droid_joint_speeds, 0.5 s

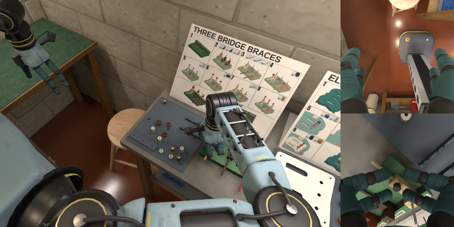R joints 82 61 -98 102 83 -76 -1, 465 -289 896, 0 0 -100, 74 67 0, 15, tips 19 -15 109, 19 16 109, -19 15 109, -19 -15 109. L joints -7 127 13 140 -62 66 -39, 318 250 1047, 0 0 -100, 0 -100 0, 112, tips 19 66 131, 19 -66 131, -19 -66 131, -19 66 131. Torso joints 729. Base. Camera 93 -344 1553, 51 29 -81, 52 -86 2

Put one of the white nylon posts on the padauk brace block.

[-0.08, -0.12, -0.01, 0.26, -0.12, 0.01, 0.34, 0.81, 0.000, -0.006, 0.000, 0.000, 0.005, 0.000, 0.000, 0.006, 0.000, 0.000, -0.006, 0.000, 0.00, 0.00, 0.00, 0.00, 0.00, 0.00, 0.00, 0.00, 0.000, 0.000, 0.000, 0.000, 0.000, 0.000, 0.000, 0.000, 0.000, 0.000, 0.000, 0.000, 0.000, 0.000, 0.000, 0.000]
